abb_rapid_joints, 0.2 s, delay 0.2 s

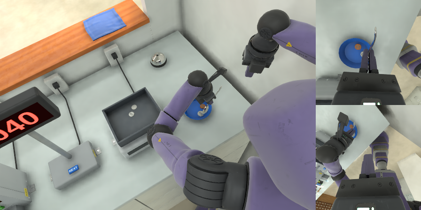R joints 119 -7 -95 55 -65 92 61, 381 96 297, 5 9 -100, 5 -100 -8, 0. L joints 39 45 -30 97 62 -91 -14, 399 204 80, 19 -23 -96, -68 -74 4, 2. Torso joints 404. Camera -67 166 827, 46 27 -85, 27 -95 -15
T_ROB_R: MoveAbsJ [119.4,-7.4,-94.8,55.3,-64.9,92.0,60.6], vmax, fine, tool0;
T_ROB_R: g_MoveTo 0.0;
T_ROB_L: MoveAbsJ [39.4,45.0,-30.2,96.9,62.0,-90.5,-14.0], vmax, fine, tool0;
T_ROB_L: g_MoveTo 1.9;
Set_torso [404.4];

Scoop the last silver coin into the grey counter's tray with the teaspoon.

T_ROB_L: MoveAbsJ [38.1,44.2,-29.9,93.0,62.8,-87.9,-16.6], vmax, fine, tool0;
T_ROB_L: g_MoveTo 0.0;
